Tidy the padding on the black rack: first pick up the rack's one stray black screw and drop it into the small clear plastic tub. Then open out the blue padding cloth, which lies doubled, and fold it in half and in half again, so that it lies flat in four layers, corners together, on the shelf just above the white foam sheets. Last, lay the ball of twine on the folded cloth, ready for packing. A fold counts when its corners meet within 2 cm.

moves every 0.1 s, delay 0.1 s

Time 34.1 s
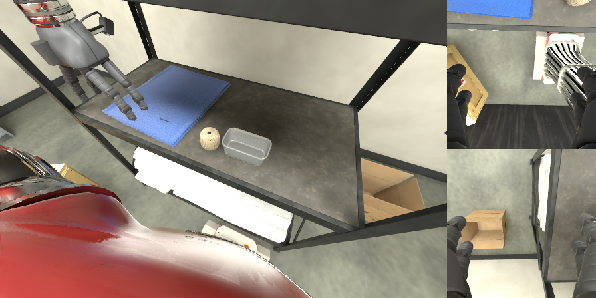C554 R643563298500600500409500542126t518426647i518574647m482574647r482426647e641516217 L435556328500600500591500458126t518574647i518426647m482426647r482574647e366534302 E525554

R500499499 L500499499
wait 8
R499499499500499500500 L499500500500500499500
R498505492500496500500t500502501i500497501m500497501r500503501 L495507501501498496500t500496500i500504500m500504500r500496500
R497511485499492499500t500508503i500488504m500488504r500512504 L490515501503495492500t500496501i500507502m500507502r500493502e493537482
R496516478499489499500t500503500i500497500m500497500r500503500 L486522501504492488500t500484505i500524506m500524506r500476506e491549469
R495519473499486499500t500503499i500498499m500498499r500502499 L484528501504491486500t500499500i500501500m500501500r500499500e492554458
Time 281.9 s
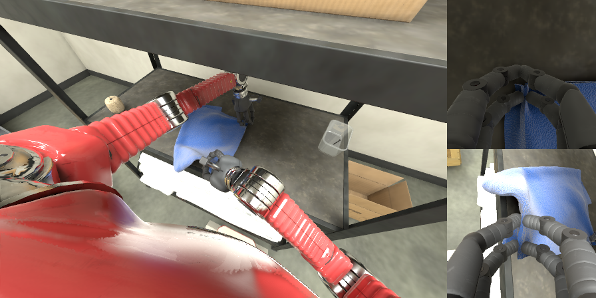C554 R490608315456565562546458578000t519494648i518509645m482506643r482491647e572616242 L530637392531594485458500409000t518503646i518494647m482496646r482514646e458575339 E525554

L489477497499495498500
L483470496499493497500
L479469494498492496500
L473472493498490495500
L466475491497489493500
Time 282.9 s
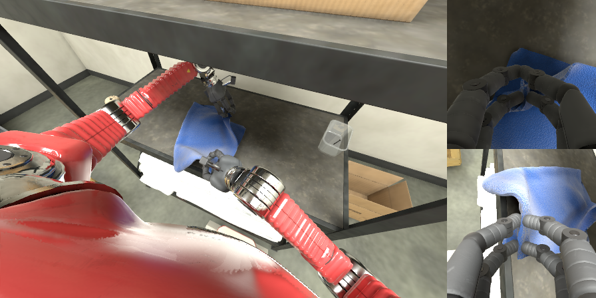C554 R490608315456565562546458578000t519494648i518509645m482506643r482491647e572616242 L503612386552585493492497400000t518503646i518494647m482496646r482514646e414580331 E525554

L460479489497487492500
L460481489497487493500
L459483489496487493500
L459486490496487493500
L459487490497487493500
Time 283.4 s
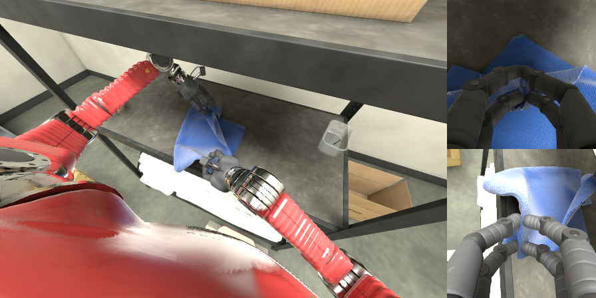C554 R490608315456565562546458578000t519494648i518509645m482506643r482491647e572616242 L481602381564577503516491402000t518503646i518494647m482496646r482513646e388574317 E525554

L464489491498488494500
L468491492498489496500e466470475
L471492493498491496500e471470477
L474492494498492496500e480484478
L476492494498492496500e488504476
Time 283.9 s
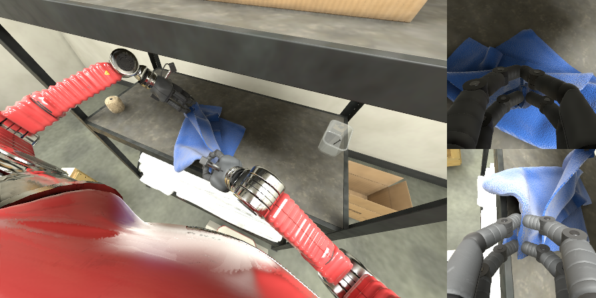C554 R490608315456565562546458578000t519494648i518509645m482506643r482491647e572616242 L463597377569571514534485407000t518503646i518494647m482496646r482513646e371561303 E525554

L476493494498492497500e494516476
L472493493498491496500e495520472
L466491492497489495500e495523466
L460490489497487495500
L457490487497486496500
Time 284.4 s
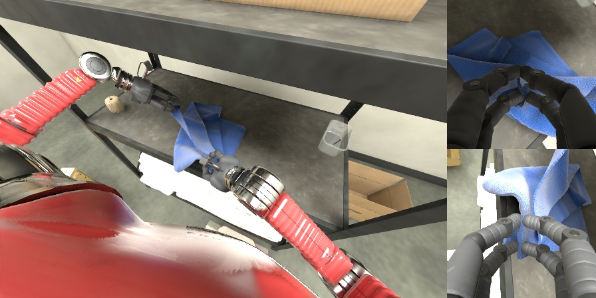C554 R490608315456565562546458578000t519494648i518509645m482506643r482491647e572616242 L448593374571566524549478416000t518503646i518494647m482496647r482513645e368572286 E525554

L457492484498487496500
L458493482498488497500
L458495480497488497500
L460495479497489497500r500459472
L463496480498490498500
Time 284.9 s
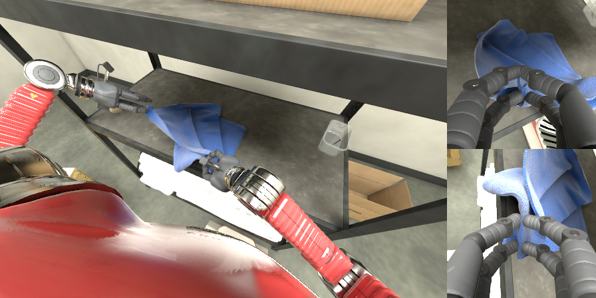C554 R490608315456565562546458578000t519494648i518509645m482506643r482491647e572616242 L425589365568562538565471430000t518503646i518494647m482496647r482513645e370582265 E525554

L469497484498491499500
L479498489499494499500
L490498495
L498498499
L500499500
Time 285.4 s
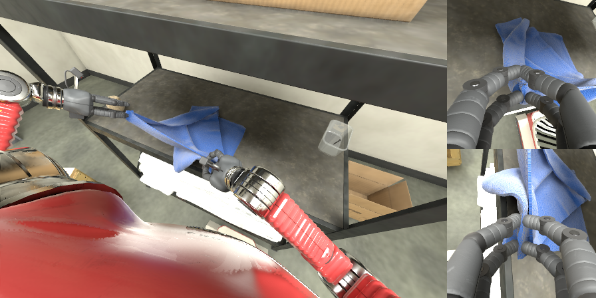C554 R490608315456565562546458578000t519494648i518509645m482506643r482491647e572616242 L413588359565561545572469438000t518503646i518494647m482495647r482512645e371584258 E525554

hold
hold
hold
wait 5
R501493498501499505500 L500496498499500499500
R502487497502498510500 L499492497499500497500
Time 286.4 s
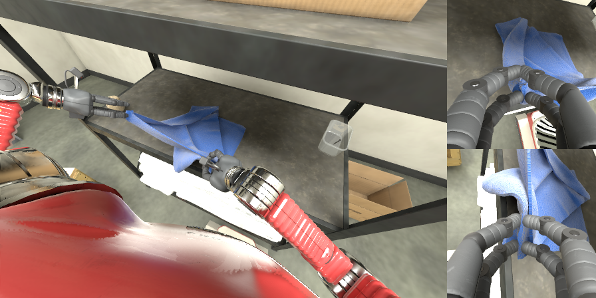C554 R490607315456565562546458578000t519494648i518509645m482506643r482491647e573616241 L413588359565561544572468438000t518503646i518494647m482495647r482512645e371584258 E525554

R503484496502497512500 L499490495500499497500
R503482496502497514500 L498490494500499497500
R504482496502496514500 L498490494499500496500
R503481496502496514500 L499489495499500496500
R502482496502496514500 L499489495499499496500
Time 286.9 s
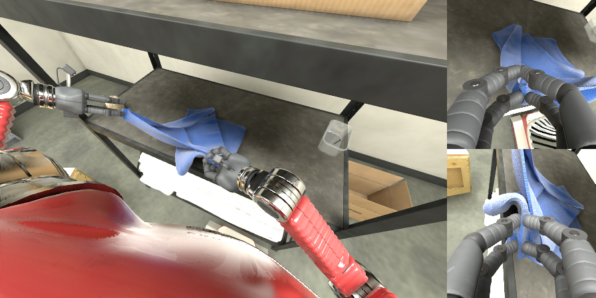C554 R491599313439551561551466579000t519494648i518509645m482506643r482491647e579617235 L413583357569558544570463439000t518503646i518494647m482495647r482512645e372585257 E525554

R502482496503496515500 L499489495499499496500
R503482496503497515500 L498489494500500497500
R503482496502497514500 L498489494500500497500
R503483496502496514500 L499490495499500496500
R503482496503496515500e515496490 L499490495499500496500
